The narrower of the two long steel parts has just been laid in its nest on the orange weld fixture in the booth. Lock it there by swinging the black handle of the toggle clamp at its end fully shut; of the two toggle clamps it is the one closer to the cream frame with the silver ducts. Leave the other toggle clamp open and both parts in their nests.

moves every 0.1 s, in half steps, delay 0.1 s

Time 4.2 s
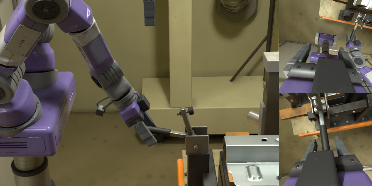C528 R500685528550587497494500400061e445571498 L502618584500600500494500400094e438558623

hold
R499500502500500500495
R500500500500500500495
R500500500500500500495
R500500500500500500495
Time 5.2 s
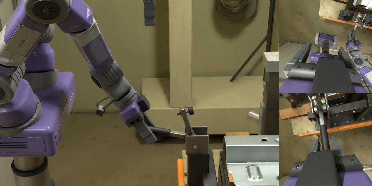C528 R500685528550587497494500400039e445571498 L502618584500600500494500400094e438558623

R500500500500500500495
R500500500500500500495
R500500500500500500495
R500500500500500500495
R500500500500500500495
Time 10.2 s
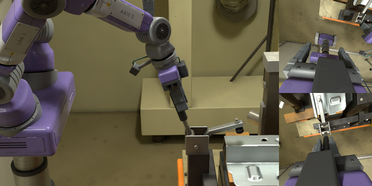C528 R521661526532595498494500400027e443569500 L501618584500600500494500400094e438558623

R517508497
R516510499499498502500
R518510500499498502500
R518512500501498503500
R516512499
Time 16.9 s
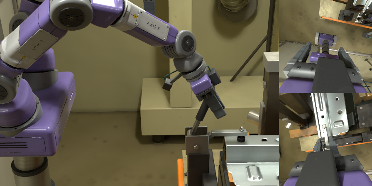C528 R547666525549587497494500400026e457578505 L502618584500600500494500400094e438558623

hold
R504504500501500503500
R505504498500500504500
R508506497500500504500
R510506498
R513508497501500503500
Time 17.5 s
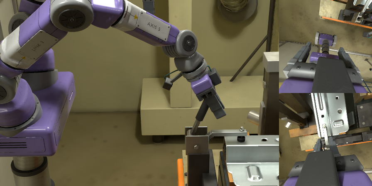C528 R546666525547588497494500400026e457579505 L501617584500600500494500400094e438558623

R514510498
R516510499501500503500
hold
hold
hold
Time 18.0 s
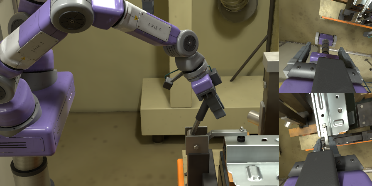C528 R546666525546589497494500400026e458580504 L501617584500600500494500400094e438558623

hold
R518510500
R522510500
R524510501
R524512501
R522512500
R522514500
hold
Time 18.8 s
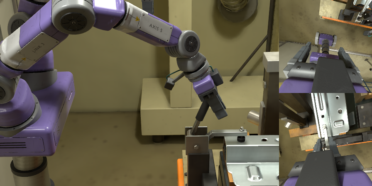C528 R548667525546589497494500400027e459581504 L501617584500600500494500400094e438558623

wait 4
R518512500
hold
R519512498
hold
R520514497
hold
R520516497
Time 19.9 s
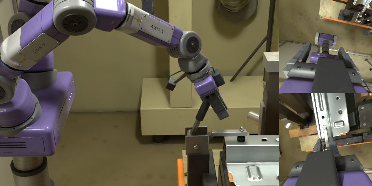C528 R548667525547588498494500400026e459581504 L501617584500600500494500400094e438558623

R520516497
R521518497
hold
R521520497
hold
R523522498
R524524497
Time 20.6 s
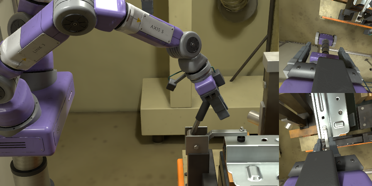C528 R549667525547588497494500400027e460582505 L500617584501600500494500400094e438558623

hold
R526526498
hold
R528526498
R529528497
hold
R512508499499500502500
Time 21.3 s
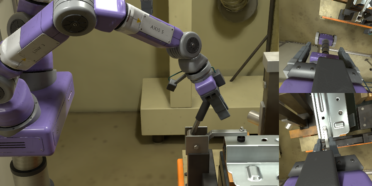C528 R549667525548588497494500400027e460582505 L500617584501600500494500400094e438558623

R510508498500500504500
hold
hold
hold
hold
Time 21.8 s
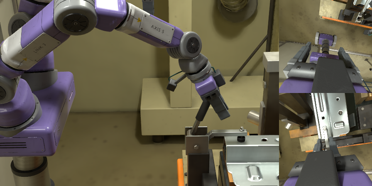C528 R549667525547588497494500400026e459581505 L501617584500600500494500400094e438558623

R504504500500500500500
hold
hold
hold
R502502501500500500500
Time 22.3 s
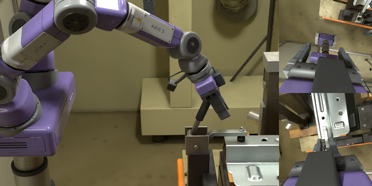C528 R549667525548588497494500400026e459581505 L502618584500600500494500400094e438558623

hold
hold
hold
R500500500
hold
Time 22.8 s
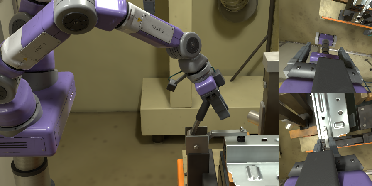C528 R549667525548588498494500400026e459580505 L502618584500600500494500400094e438558623

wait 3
R500500500500500500540
R500500500500500500540
R500500500500500500540
R500500500500500500540
R500500500500500500540
R502502501500500500540
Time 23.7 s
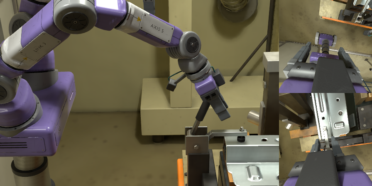C528 R549667525548588498494500400046e458580505 L502618584500600500494500400094e438558623

R502504501500500500540
R502504501500500500528
hold
hold
hold
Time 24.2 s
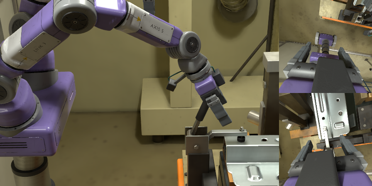C528 R549667525548587498494500400094e458580505 L502618584500600500494500400094e438558623

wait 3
R500502500500500504500
R500496500499500506500
R492480498500502504500
R480464499
R470450501
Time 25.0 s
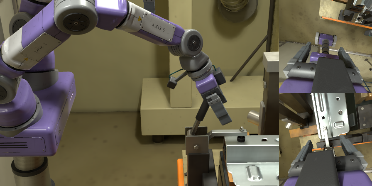C528 R549665525546589497494500400094e458580504 L502618584500600500494500400094e438558623

R463444502
R460438500
R456434498
R455432495
R454434494
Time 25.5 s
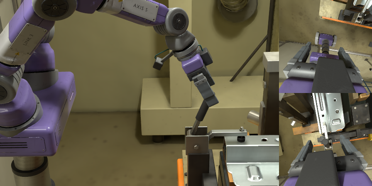C528 R539650525546589497494500400094e446570503 L502618584500600500494500400094e438558623

R454440494
R455444491
R458450490
R461456489
R466464487
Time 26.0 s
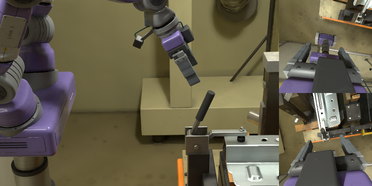C528 R527634523546589497494500400094e431562501 L502618584500600500494500400094e438558623

R470472489
R479480492
R488486494
R495492497
hold
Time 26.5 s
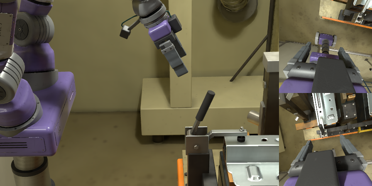C528 R520626520546589497494500400094e423559501 L502618584500600500494500400094e438558623

hold
hold
hold
hold
hold
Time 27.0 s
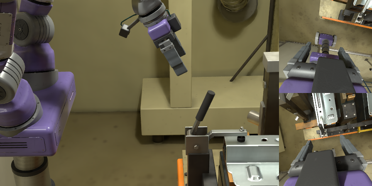C528 R519626520546589497494500400094e422558501 L502618584500600500494500400094e438558623

hold
hold
hold
hold
hold
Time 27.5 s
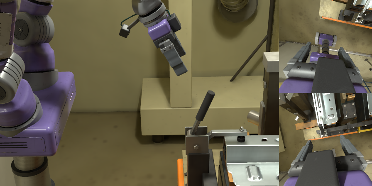C528 R519626520546589497494500400094e422558501 L502618584500600500494500400094e438558623

done
